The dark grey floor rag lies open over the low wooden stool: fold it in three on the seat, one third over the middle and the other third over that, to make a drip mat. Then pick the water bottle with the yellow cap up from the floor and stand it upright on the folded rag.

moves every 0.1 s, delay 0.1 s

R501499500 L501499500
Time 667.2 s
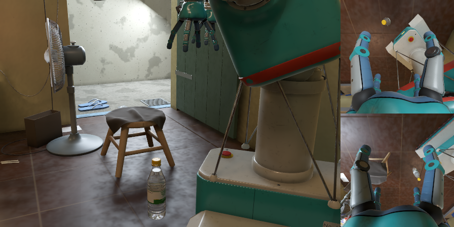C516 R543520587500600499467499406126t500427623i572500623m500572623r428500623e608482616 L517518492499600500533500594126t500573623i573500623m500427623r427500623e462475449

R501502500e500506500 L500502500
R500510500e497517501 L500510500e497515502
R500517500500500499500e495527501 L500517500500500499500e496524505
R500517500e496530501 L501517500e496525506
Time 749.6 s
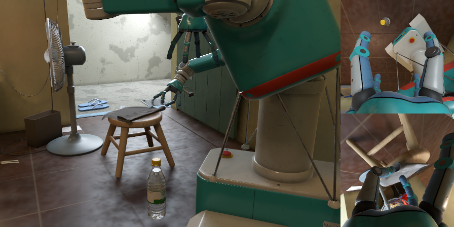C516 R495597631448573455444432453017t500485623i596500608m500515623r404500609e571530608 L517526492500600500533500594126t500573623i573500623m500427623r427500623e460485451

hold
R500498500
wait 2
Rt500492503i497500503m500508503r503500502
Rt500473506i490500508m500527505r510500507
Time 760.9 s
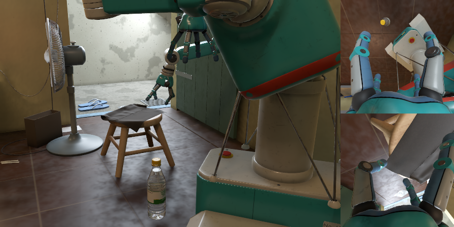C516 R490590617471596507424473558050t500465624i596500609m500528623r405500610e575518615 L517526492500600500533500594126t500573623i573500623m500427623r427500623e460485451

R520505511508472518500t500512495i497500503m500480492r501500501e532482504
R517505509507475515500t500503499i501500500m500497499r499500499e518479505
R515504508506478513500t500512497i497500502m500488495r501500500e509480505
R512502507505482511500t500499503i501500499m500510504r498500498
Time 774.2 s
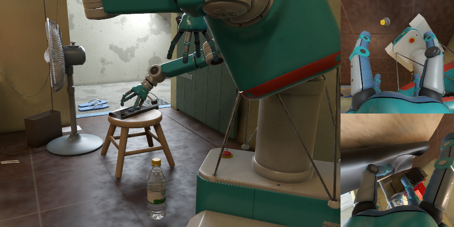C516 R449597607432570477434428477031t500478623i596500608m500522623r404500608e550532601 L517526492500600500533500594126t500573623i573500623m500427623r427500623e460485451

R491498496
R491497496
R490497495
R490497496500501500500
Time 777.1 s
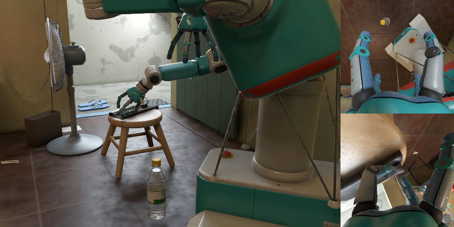C516 R447596593434574511427433512031t500478623i596500608m500522623r404500608e553540596 L517526492500600500533500594126t500573623i573500623m500427623r427500623e460485451

R494505501
R495503503
R495500505
R495499506
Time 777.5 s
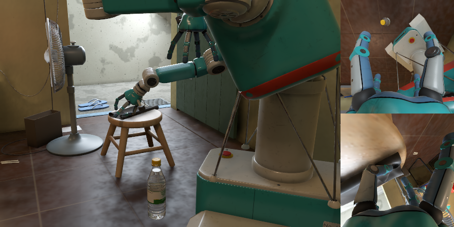C516 R444598593434574511427433512031t500478623i596500608m500522623r404500608e550541594 L517526492500600500533500594126t500573623i573500623m500427623r427500623e460485451

hold
hold
R500498500
hold
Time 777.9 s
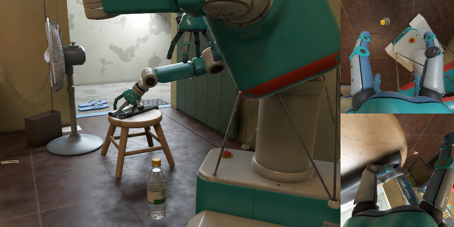C516 R443598594434574511427433512031t500478623i596500608m500522623r404500608e549540593 L517526492500600500533500594126t500573623i573500623m500427623r427500623e460485451

R501497500t500504500m500496500
R503494500m500495500
R506491500501500499500t500505500m500495500
R507490504502496491500t500505500m500494500
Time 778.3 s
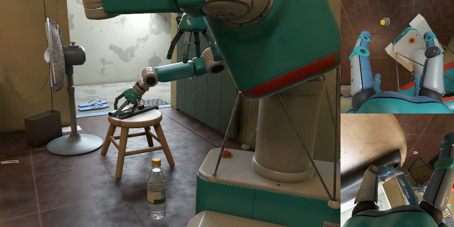C516 R444597594434574511427433512026t500481623i596500608m500520623r404500608e549540594 L517526492500600500533500594126t500573623i573500623m500427623r427500623e460485451

R507490508503492482500t500501500m500497499
R506490511504489478500t500505498i498500502m500491496r501500501
R508493512504488477500t500502499i500500501m500496498r501500500
R508497513503487477500t500507497i498500502m500490496r502500502
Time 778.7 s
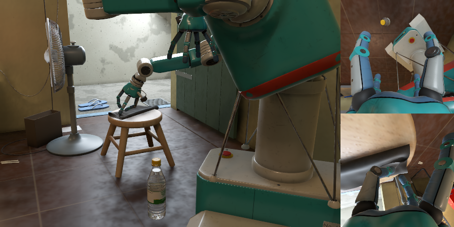C516 R447594598454588508411454498013t500486622i596500609m500512622r404500609e544532598 L517526492500600500533500594126t500573623i573500623m500427623r427500623e460485451

R508501513502485478500t500510495i495500504m500486493r504500503
R508503513502485478500t500499502i500500499m500503503r498500498
R508503512502486480500t500499501i502500498m500501501r498500498
R505500507501491487500t500494504i507500494m500510505r496500497
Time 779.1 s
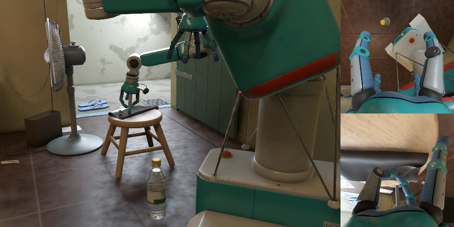C516 R451596604480598506404482479000t500492620i591500613m500504618r407500612e532525595 L517526492500600500533500594126t500573623i573500623m500427623r427500623e460485451

hold
Rt500497501i503500497m500505502
Rt500499500i501500498
R500500500
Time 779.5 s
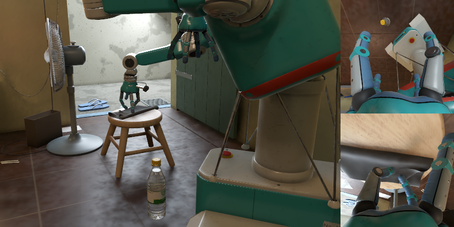C516 R453596605491599505404493471013t500486623i596500609m500513623r403500608e526522592 L517526492500600500533500594126t500573623i573500623m500427623r427500623e460485451

R499505500i501500499
R497511499
R498511499i500500501
R499508500i500500501
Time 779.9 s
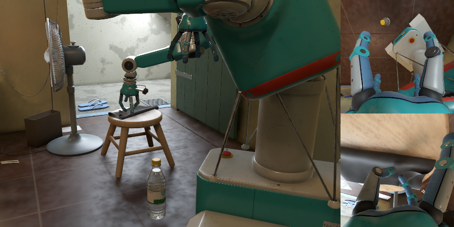C516 R452600605491599505404493472014t500486623i596500608m500513623r404500608e525523590 L517526492500600500533500594126t500573623i573500623m500427623r427500623e460485451

R500505500
R500503500
R501501500
Ri501500499
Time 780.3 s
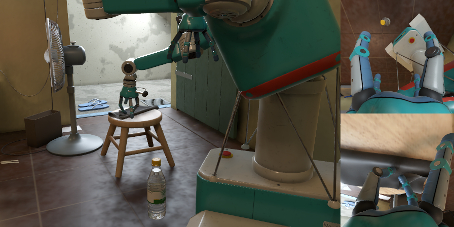C516 R451602606491599506404493472013t500487623i595500610m500513623r404500608e523524587 L517526492500600500533500594126t500573623i573500623m500427623r427500623e460485451

hold
Ri502500498m500501500
Rm500504500
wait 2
Rt500499501m500504500
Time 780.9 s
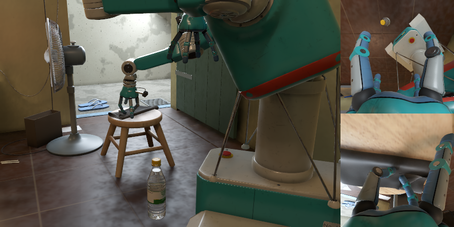C516 R451602606491599506404493472015t500487623i595500610m500515623r404500608e523524587 L517526492500600500533500594126t500573623i573500623m500427623r427500623e460485451

Rm500504500
Rm500505500
Rm500505501
Rm500506501
Rm500506501
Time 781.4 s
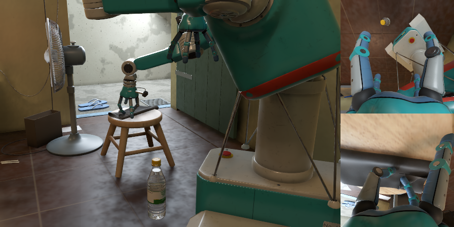C516 R451602606491599506404493472019t500487623i595500610m500520622r404500608e523524587 L517526492500600500533500594126t500573623i573500623m500427623r427500623e460485451

Rm500506501
Rm500506501
Rm500506501
Rm500506501
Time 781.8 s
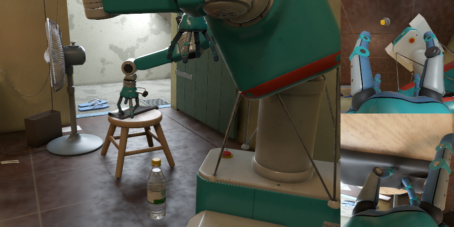C516 R451602606491599506404493472025t500487623i595500610m500525623r404500608e523524587 L517526492500600500533500594126t500573623i573500623m500427623r427500623e460485451

Rm500506500
Rm500506500
Rm500506500
Rm500506500
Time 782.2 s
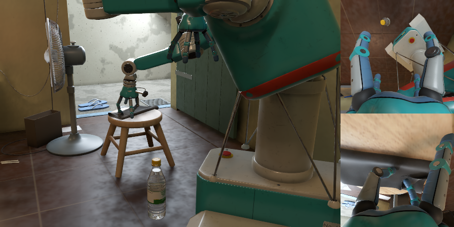C516 R451602606491599506404493472030t500487623i595500610m500531624r404500608e523524587 L517526492500600500533500594126t500573623i573500623m500427623r427500623e460485451

Rm500506500
Rm500506500
Rm500506500
Rm500506500
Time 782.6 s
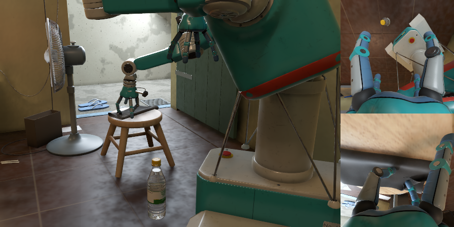C516 R451602606491599506404493472037t500487623i595500610m500538624r404500608e523524587 L517526492500600500533500594126t500573623i573500623m500427623r427500623e460485451

Rm500506500
Rm500506499
Rm500505499
hold
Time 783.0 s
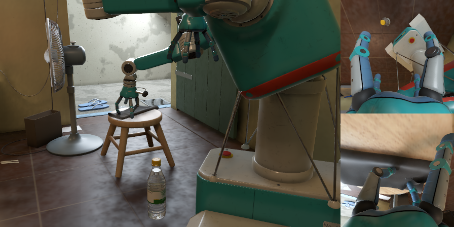C516 R451602606491599506404493472043t500487623i595500610m500543624r404500608e523524587 L517526492500600500533500594126t500573623i573500623m500427623r427500623e460485451

hold
hold
Rm500508500
Rm500504501
hold
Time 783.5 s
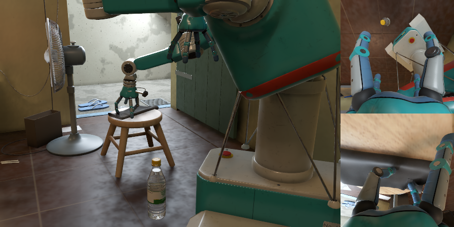C516 R451602606491599506404493472047t500487623i595500610m500547623r404500608e523524587 L517526492500600500533500594126t500573623i573500623m500427623r427500623e460485451

Rm500502501
Rm500502501
Rm500503500
Rm500503500
Rm500503500
hold
Rm500502500
Rm500502500
Rm500502500
Rm500502500
R501499499m500502500
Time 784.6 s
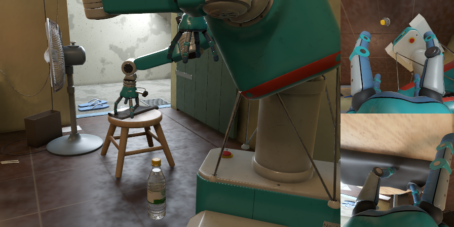C516 R451602606491599506404493472057t500487623i595500609m500557624r404500608e523524587 L517526492500600500533500594126t500573623i573500623m500427623r427500623e460485451

hold
R501499500m500502500
hold
Rm500502500
Rm500502500
Rm500503500
Rm500505499
Rm500505499
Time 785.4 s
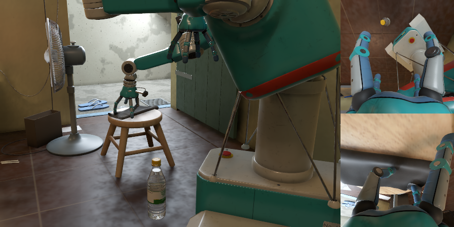C516 R452602606491599506404493472061t500487623i595500609m500561625r404500608e523524587 L517526492500600500533500594126t500573623i573500623m500427623r427500623e460485451

Rm500505499
Rm500504499
Rm500503499
Rm500503499
hold
Rm500502500
hold
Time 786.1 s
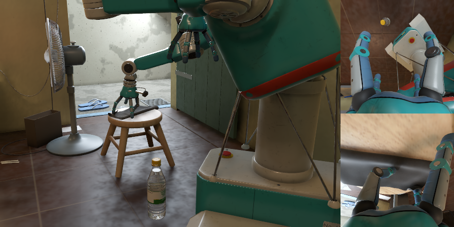C516 R452602606491599506404493472070t500487623i595500609m500570623r404500608e523524587 L517526492500600500533500594126t500573623i573500623m500427623r427500623e460485451

Rm500501500
Rm500502500
hold
Rm500502499
Rm500503499
hold
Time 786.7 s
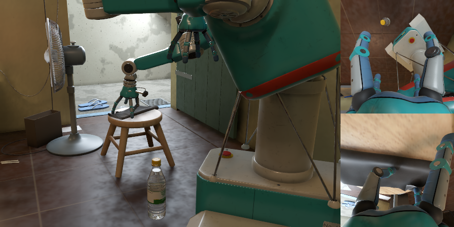C516 R452602606491599506404493472072t500487623i595500609m500572622r404500608e523524587 L517526492500600500533500594126t500573623i573500623m500427623r427500623e460485451

hold
Rm500502500
R499497499499500502500
R495494499498501508500m500502500
R491492498496502513500
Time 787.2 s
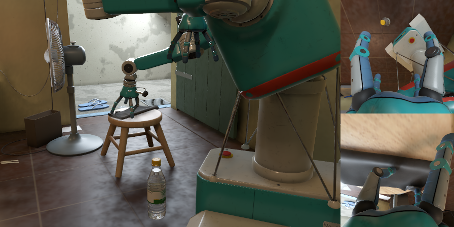C516 R451602605490599505404492472076t500487623i595500609m500576622r404500608e524524588 L517526492500600500533500594126t500573623i573500623m500427623r427500623e460485451

R487493497494502518500
R484496496494503520500
R484498496494504518500m500501499
R484497496494504516500
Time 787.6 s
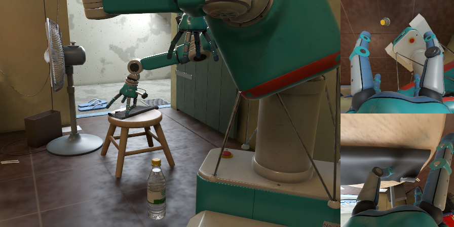C516 R447600604470595499408471475078t500486624i595500609m500578621r404500608e532528593 L517526492500600500533500594126t500573623i573500623m500427623r427500623e460485451

R484497495494503515500m500500499
R485496495495503514500m500499500
R487495495496504512500
R488494496497503510500
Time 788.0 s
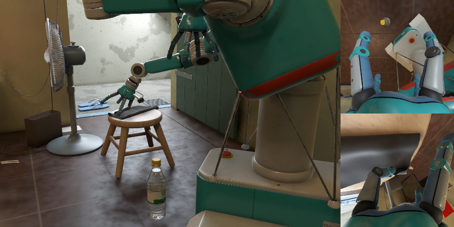C516 R438599602446584493417446485078t500486624i595500609m500577621r404500608e535531592 L517526492500600500533500594126t500573623i573500623m500427623r427500623e460485451

R488495497
R487496497499500502500
R487497496
R489500497
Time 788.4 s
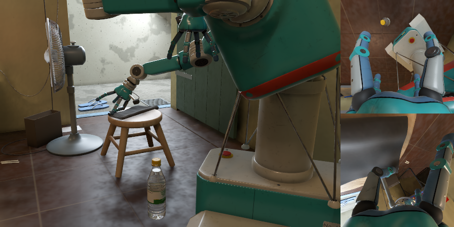C516 R432597600439579492422438489078t500486624i595500609m500577621r404500608e532532589 L517526492500600500533500594126t500573623i573500623m500427623r427500623e460485451

R492503497
R494504498
R497504499
R499499499
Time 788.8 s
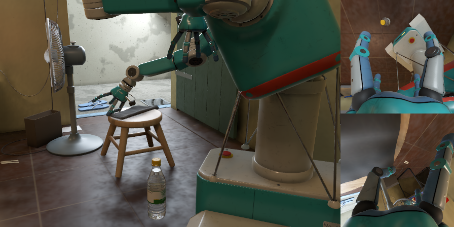C516 R428599599439579492422438489078t500486624i595500609m500577621r404500608e526530585 L517526492500600500533500594126t500573623i573500623m500427623r427500623e460485451

R500491500
R502483501
R507478502
R510480503e518497521
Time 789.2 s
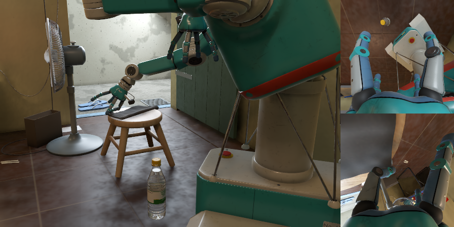C516 R428596599439578492422438489078t500486624i595500609m500577621r404500608e527530586 L517526492500600500533500594126t500573623i573500623m500427623r427500623e460485451

R506488501
R502495500
hold
hold
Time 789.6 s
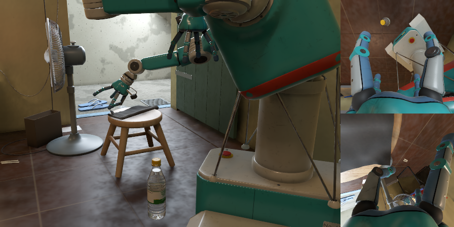C516 R431591600439579492422438489078t500486624i595500609m500577621r404500608e532529592 L517526492500600500533500594126t500573623i573500623m500427623r427500623e460485451

R499505500
R498512501
R498514501
R499513501
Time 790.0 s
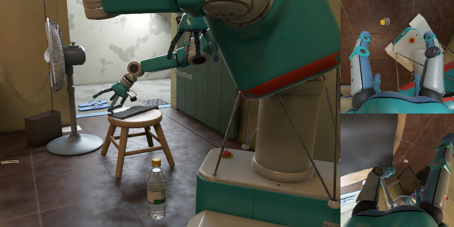C516 R430594600439579492422438489078t500486624i595500609m500577621r404500608e531530590 L517526492500600500533500594126t500573623i573500623m500427623r427500623e460485451

R500510500
R500507500
R500504500
R500501500
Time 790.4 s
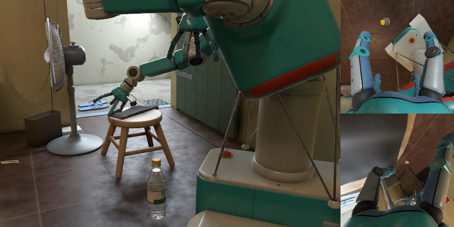C516 R429599600439579492422438489078t500486624i595500609m500577621r404500608e527530586 L517526492500600500533500594126t500573623i573500623m500427623r427500623e460485451

R500494500
R500488500
R503481501
R506476501501500498500
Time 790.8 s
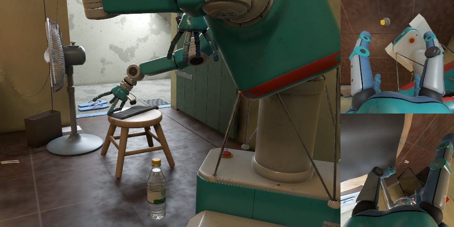C516 R429597601439579492422438489078t500486624i595500609m500577621r404500608e528530587 L517526492500600500533500594126t500573623i573500623m500427623r427500623e460485451

R513477503503500489500
R520480504506501480500
R524481505508501476500
R523482505508501477500
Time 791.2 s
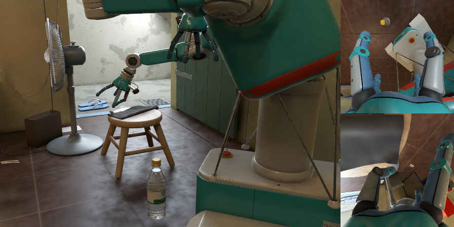C516 R435589602452587496413452487078t500486624i595500609m500577621r404500608e531526594 L517526492500600500533500594126t500573623i573500623m500427623r427500623e460485451

R514488503505500485500
R505495501
R502499499
hold
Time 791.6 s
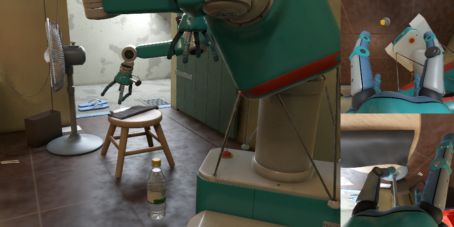C516 R442585603472596503405473484078t500486624i595500609m500577621r404500608e528520595 L517526492500600500533500594126t500573623i573500623m500427623r427500623e460485451

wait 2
Rt500491503i498500502r503500503
Rt500475505i491500507m500498501r511500508
Rt500459504i483500511m500497502r518500512
Rt500456499i480500512m500496502r520500512
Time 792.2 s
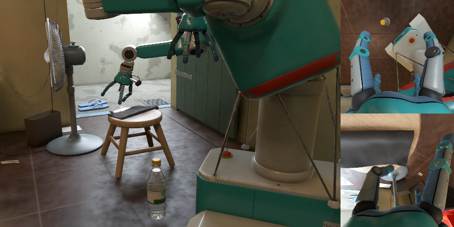C516 R442585603472596503405473484086t500477626i593500611m500577621r407500611e528521595 L517526492500600500533500594126t500573623i573500623m500427623r427500623e460485451

Rt500467496r515500508
Rt500479495
Rt500489496
hold
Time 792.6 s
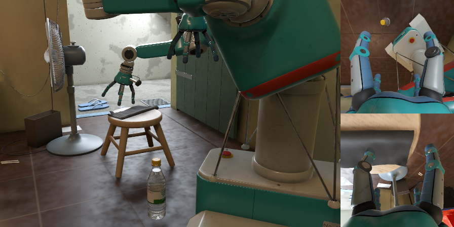C516 R442585603472596503405473484126t500432625i575500623m500573623r426500623e528521595 L517526492500600500533500594126t500573623i573500623m500427623r427500623e460485451

R501499501t500503499i495500500m500495500r505500500
R506502505500500497500t500512500i487500500m500488500r512500500
R511505509500500495500t500512500m500488500r511500500
R513507510500500495500t500510499i490500499m500489499r511500499
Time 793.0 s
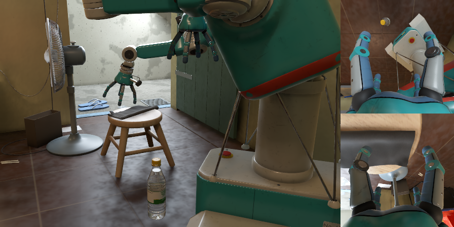C516 R443586604474597503405475484122t500432624i568500624m500568624r432500624e528521595 L517526492500600500533500594126t500573623i573500623m500427623r427500623e460485451

R514507512500500494500t500506500i490500500m500489500r511500500
R514507512500500494500t500505500i489500500m500488500r511500500
R514507511501500494500t500505500i488500500m500489500r511500500
R514507511501500494500t500506500i496500500m500495500r505500500
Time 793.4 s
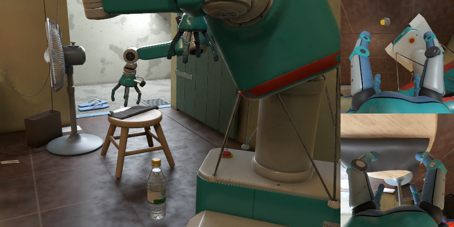C516 R448589609481598503403482484100t500442623i556500623m500555623r445500623e528520595 L517526492500600500533500594126t500573623i573500623m500427623r427500623e460485451

R513507510500499495500t500507500i496500500m500496500r505500500
R511507509500499495500i499500500m500499500r501500500
R510507508500500495500t500501500i492500499m500492499r508500499
R506507505t500500499i498500500m500499500r502500500
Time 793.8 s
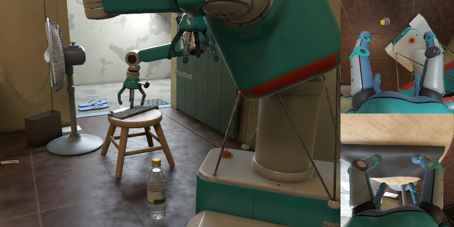C516 R455594614491599504402491483084t500451623i548500623m500547623r453500623e527521594 L517526492500600500533500594126t500573623i573500623m500427623r427500623e460485451

R504508503t500503500i499500500
R503508501t500505500i495500500m500496500r505500500
R501507500t500510499i487500498m500487498r513500498
R500506500t500501500i501500500m500501500r498500500
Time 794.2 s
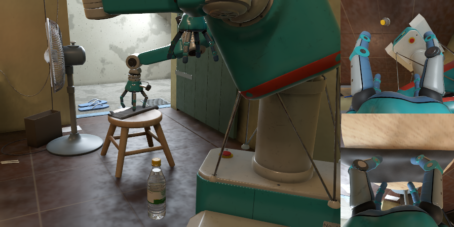C516 R456598615493600504402494483079t500453623i545500623m500545623r456500623e526522592 L517526492500600500533500594126t500573623i573500623m500427623r427500623e460485451

R500505500
R501505500
R501504500
R500504499
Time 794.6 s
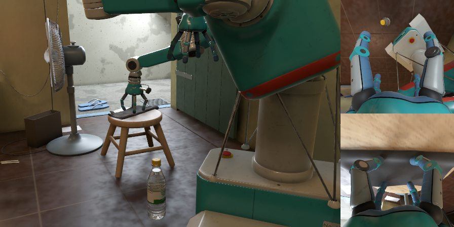C516 R456601615493600504402494483075t500455623i543500623m500543623r457500623e524522590 L517526492500600500533500594126t500573623i573500623m500427623r427500623e460485451

R500504499
hold
Ri502500501
R501503499501500500500
